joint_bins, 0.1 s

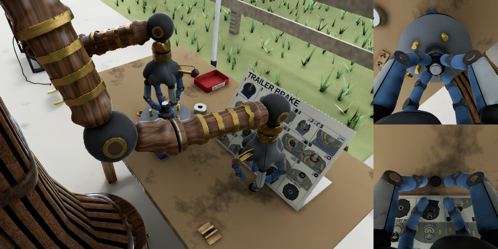R joints 77 15 -65 83 14 -89 -58, 545 -468 64, 0 0 -100, 71 70 0, 53, tips 0 -36 178, 36 0 179, 0 37 178, -37 0 179. L joints -33 6 -11 102 2 -107 127, 442 -97 179, 0 -1 -100, -12 -99 1, 32, tips 0 26 178, 26 0 178, -1 -25 179, -26 0 179. Torso joints 640. Base. Camera 22 -794 797, 45 60 -66, 81 -59 0

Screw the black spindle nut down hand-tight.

128 128 128 128 128 128 128 70 128 128 128 128 128 128 128 128 128 128 128 128 129 128 126 128 128 128 103 22 128 128 128 127 128 128 128 129 128 128 128 128 128 128 128 128
